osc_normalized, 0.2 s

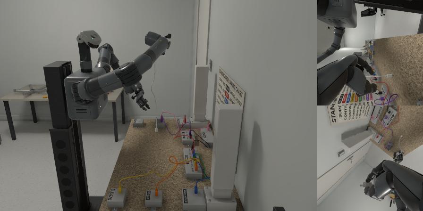R 474 199 640, 10 96 26, 13 25 -96, 3, tips 17 32 123, 25 58 125, 6 45 63, -14 43 56. L 361 321 177, 68 -36 -64, 31 93 -20, 14, tips 17 -25 124, 25 -68 125, 6 -43 75, -13 -40 67. Base. Camera 497 -1399 808, -3 94 -34, 100 3 0

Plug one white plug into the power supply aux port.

[0.000, 0.002, 0.169, 0.000, 0.000, 0.000, 1.00, 0.000, 0.000, 0.000, 0.000, 0.000, 0.000, 0.000, 0.000, 0.000, 0.000, 0.000, 0.000, 0.000, 0.000, 0.000, 0.000, 0.000, 0.000, 0.70, 0.000, 0.000, 0.000, 0.000, 0.000, 0.000, 0.000, 0.000, 0.000, 0.000, 0.000, 0.000, 0.000, 0.000, 0.000]
